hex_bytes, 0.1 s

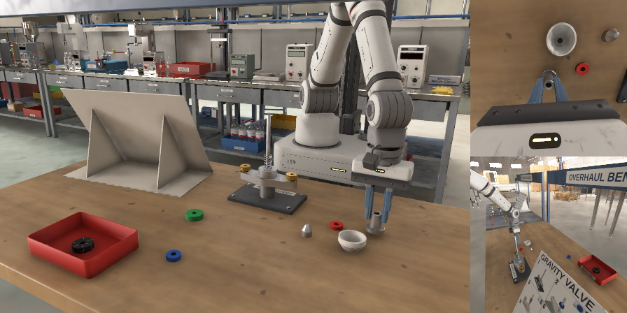R 295 372 727, 0 100 1, -86 0 51, 22. Base. Camera 420, 0 31 95, 100 1 0

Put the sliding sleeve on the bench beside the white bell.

804800803800800800D8B800800800
